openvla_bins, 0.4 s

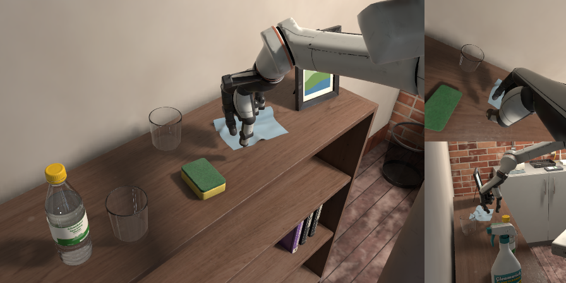R 63 -20 1020, 1 84 54, -42 -49 77, 15, tips 21 41 177, 22 92 178, 8 62 106, -14 57 94, -31 55 85. Camera 1631, 3 -79 -62

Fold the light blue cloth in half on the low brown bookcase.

121 115 147 138 124 130 41 128 124 128 129 132 128 127 128 128 128 128 128 128 128 128
